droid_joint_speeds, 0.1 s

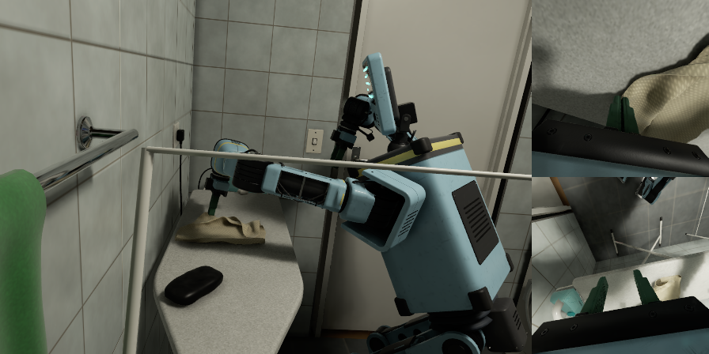R joints 153 22 -79 115 -66 88 -128, 367 -12 1097, 18 18 -97, -71 70 0, 46. L joints 135 42 -105 79 89 -89 95, 621 338 907, 7 20 -98, -86 51 4, 2. Torso joints 343. Camera -317 1166 1374, 63 -74 -25, -74 -66 9

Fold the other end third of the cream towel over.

[0.00, -0.01, 0.00, -0.01, 0.00, 0.00, 0.00, 0.58, 0.08, 0.18, 0.20, -0.12, 0.27, -0.17, -0.83, 0.97, 0.000]
